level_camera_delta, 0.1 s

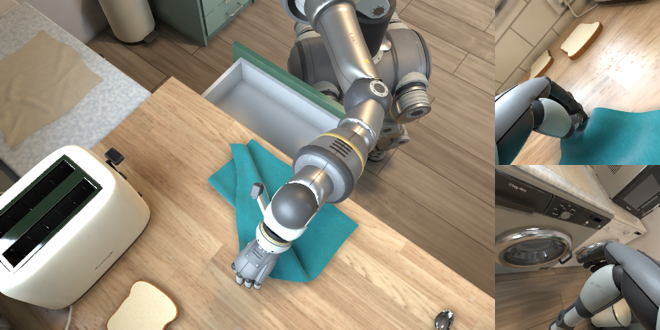R -158 786 932, 0 100 0, -100 0 -9, 81, tips 13 -10 103, 18 89 104, 3 89 105, -11 90 102, -24 88 86. L -26 774 148, -2 100 -2, 70 3 71, 0, tips 12 -44 99, 17 -44 103, 4 -45 103, -10 -44 102, -23 -46 92. Camera 1696, -3 90 43, 100 4 0

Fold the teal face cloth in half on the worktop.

R500500500 L499501500t500507505i500498503m500500503r500504500l500504500
